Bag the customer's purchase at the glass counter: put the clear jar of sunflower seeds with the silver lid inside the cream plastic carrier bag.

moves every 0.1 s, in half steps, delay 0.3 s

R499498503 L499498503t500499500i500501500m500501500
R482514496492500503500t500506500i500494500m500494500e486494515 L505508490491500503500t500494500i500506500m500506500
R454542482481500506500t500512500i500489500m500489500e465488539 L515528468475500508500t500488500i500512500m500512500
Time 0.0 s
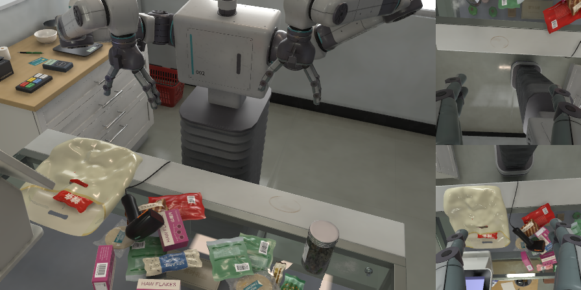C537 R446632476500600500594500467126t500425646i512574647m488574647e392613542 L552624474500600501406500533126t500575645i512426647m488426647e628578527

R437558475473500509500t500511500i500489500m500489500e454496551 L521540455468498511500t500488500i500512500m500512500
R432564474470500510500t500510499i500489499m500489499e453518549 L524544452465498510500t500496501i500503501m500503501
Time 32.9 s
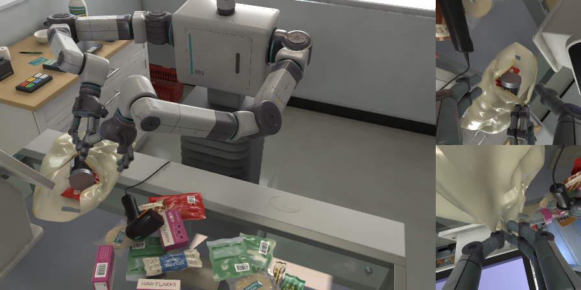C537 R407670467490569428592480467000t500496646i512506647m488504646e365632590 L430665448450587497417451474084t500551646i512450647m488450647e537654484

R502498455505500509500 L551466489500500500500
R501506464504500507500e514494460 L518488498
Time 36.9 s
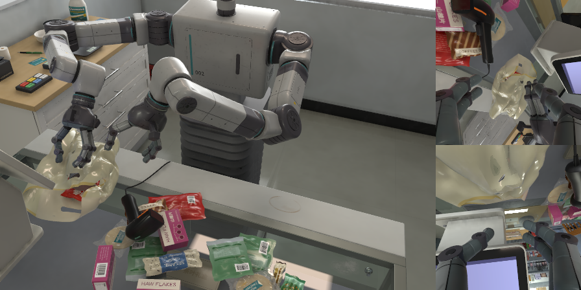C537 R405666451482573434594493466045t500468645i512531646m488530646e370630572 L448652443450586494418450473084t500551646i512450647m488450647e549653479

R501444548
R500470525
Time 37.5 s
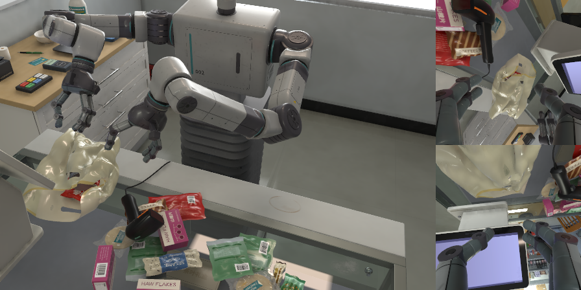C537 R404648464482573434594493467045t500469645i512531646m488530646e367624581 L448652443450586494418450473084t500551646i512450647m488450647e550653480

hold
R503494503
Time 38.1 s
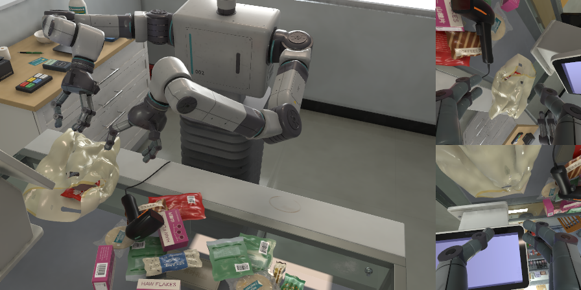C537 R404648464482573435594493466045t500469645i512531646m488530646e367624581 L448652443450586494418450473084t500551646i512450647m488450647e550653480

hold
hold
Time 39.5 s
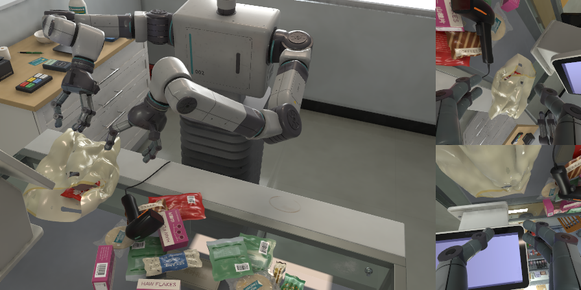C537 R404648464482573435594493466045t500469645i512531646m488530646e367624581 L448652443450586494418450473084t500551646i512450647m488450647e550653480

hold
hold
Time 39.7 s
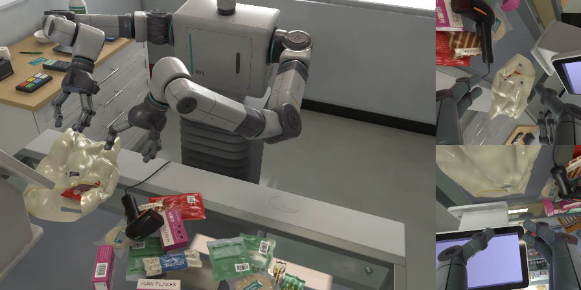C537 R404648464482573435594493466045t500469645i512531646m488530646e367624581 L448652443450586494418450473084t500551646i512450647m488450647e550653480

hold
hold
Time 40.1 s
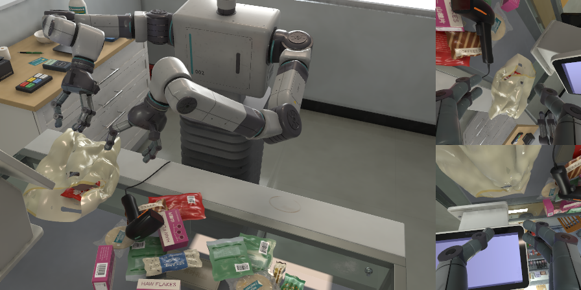C537 R404648464482573435594493466045t500469645i512531646m488530646e367624581 L448652443450586494418450473084t500551646i512450647m488450647e550653480

done
